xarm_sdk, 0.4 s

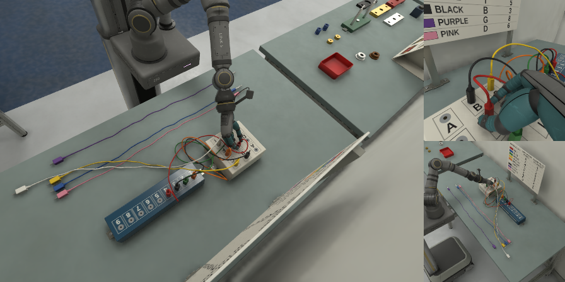R 620 12 94, 61 26 -74, 40 -92 1, 11, tips 13 23 104, 13 56 105, 5 37 64. Base. Camera 804 -329 747, -33 36 -87, 62 78 10
arm.set_servo_cartesian([620.1, 12.2, 94.2, 179.4, -41.9, 24.0])
arm.set_gripper_position(119)
arm.move_thumb(12.7, 22.7, 104.3)
arm.move_index(12.6, 56.0, 105.1)
arm.move_middle(4.7, 37.2, 64.1)
base.move(0.0, 0.0, 0.0)

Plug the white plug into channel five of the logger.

arm.set_servo_cartesian([596.0, 2.7, 138.6, 179.4, -42.0, 24.0])
arm.set_gripper_position(122)
arm.move_thumb(12.7, 22.4, 104.6)
arm.move_index(12.5, 55.4, 105.0)
arm.move_middle(4.8, 37.0, 63.0)
base.move(0.0, -0.2, 0.0)
